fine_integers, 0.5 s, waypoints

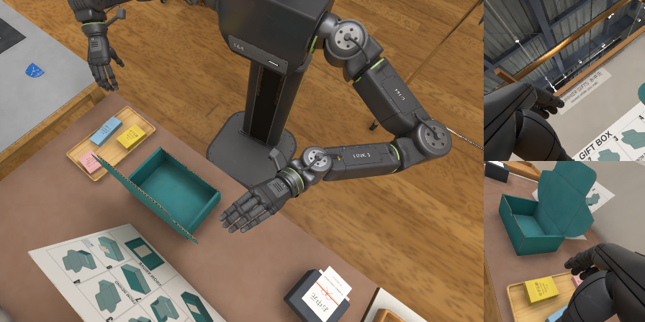R 367 -338 185, -2 25 -97, 86 49 11, 81, tips 13 -10 103, 18 89 104, 3 90 105, -11 90 102, -24 88 86. L 584 191 308, 80 -33 -50, -46 19 -87, 81, tips 13 10 103, 18 -89 104, 3 -90 105, -10 -90 102, -24 -88 86. Base. Camera 709 240 861, -39 -16 -91, -50 87 6
36651,-33819,18490,-14839,-25940,-3112,8060,1254,-1035,10329,1774,8902,10426,332,8952,10525,-1054,8994,10217,-2366,8787,8575,58360,19064,30837,-12897,19310,-11178,8060,1268,1040,10329,1772,-8910,10423,336,-8962,10523,-1050,-9010,10211,-2363,-8797,8568,0,0,0

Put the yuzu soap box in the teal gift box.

43430,-23897,12967,-6044,-29900,-2575,8060,1253,-1026,10332,1776,8898,10428,330,8947,10526,-1056,8989,10218,-2367,8783,8577,58382,19075,30837,-12893,19309,-11198,8060,1265,1033,10331,1775,-8903,10426,331,-8953,10525,-1055,-9012,10209,-2367,-8789,8573,0,10,0
